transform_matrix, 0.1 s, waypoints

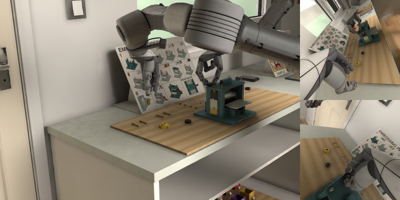R 585 72 916, -1 1 -100, 88 47 -1, 15, tips 16 36 133, 26 66 135, 6 66 134, -11 46 60. L 568 401 958, 0 0 -100, -50 87 0, 29, tips 15 -28 134, 25 -74 135, 7 -74 135, -12 -74 131. Base. Camera -283 1229 1281, 69 -67 -29, -70 -71 -3
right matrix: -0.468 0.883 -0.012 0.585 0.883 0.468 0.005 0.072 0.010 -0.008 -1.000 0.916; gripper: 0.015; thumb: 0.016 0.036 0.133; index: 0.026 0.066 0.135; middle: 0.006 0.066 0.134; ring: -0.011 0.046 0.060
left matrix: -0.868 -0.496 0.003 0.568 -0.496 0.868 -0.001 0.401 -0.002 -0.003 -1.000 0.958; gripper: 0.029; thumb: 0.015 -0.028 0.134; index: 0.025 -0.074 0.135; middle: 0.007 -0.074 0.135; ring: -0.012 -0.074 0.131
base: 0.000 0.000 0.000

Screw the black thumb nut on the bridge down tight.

right matrix: 0.179 0.984 -0.006 0.586 0.984 -0.179 0.002 0.074 0.001 -0.006 -1.000 0.915; gripper: 0.001; thumb: 0.016 0.051 0.127; index: 0.024 0.059 0.133; middle: 0.006 0.059 0.131; ring: -0.011 0.045 0.061
left matrix: -0.872 -0.490 0.003 0.568 -0.490 0.872 -0.001 0.402 -0.002 -0.002 -1.000 0.958; thumb: 0.015 -0.029 0.134; middle: 0.007 -0.075 0.135
